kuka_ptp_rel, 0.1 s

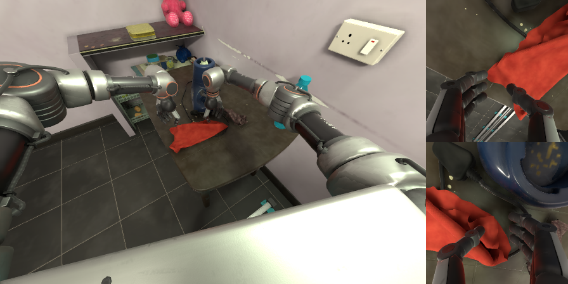R joints 75 15 -78 43 -106 84 -97, 702 -141 31, 1 0 -100, 58 -82 0, 43, tips 0 -31 145, 23 29 146, 0 30 146, -23 30 147. L joints 96 10 -115 74 103 -69 108, 679 79 73, 0 0 -100, -67 -74 0, 34, tips 0 26 145, 23 -25 147, 0 -25 147, -23 -25 147. Torso joints 595. Base. Head -12 53. Camera 122 -16 597, 58 -13 -80, -21 -98 0

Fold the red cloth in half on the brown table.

R: PTP_REL {A1 0.52, A2 0.07, A3 0.06, A4 0.48, A5 0.18, A6 0.62, A7 0.37}
R: GRIP(44.2)
L: GRIP(33.3)
